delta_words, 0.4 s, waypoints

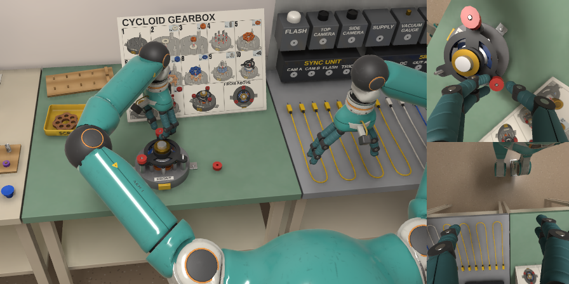R 333 875 817, 0 100 0, -99 0 -13, 126, tips 0 -75 146, 12 74 147, -12 74 147. L -107 990 996, 2 100 -2, -71 3 70, 26, tips 0 22 146, 12 -21 147, -12 -21 147. Base. Camera 1081, 3 72 69, 100 -4 0

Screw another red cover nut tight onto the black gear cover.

R right 0 L down 1 near 2 tipaway 1 ccw 52 open 1t500499500i500500500m500501500 B500500500
